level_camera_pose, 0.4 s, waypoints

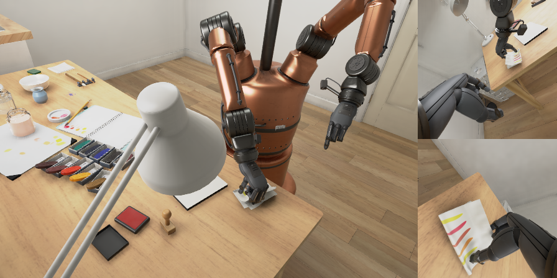R 136 582 534, -15 99 -3, 59 6 -81, 29, tips 9 2 105, 13 50 104, 5 37 62, -8 34 55. L 357 460 649, -8 100 -4, 49 8 87, 29, tips 12 -10 105, 13 -68 105, 5 -37 63, -8 -34 55. Camera 594, 2 58 81, 100 -3 0
R534645383485599497559506419029t500500500i500500500m500500500r500500500 L589615412492600496549508587029t500500500i500500500m500500500r500500500

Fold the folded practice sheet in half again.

R534647384485599497559507419037t498491499i500501501m500500499 Lm500500499
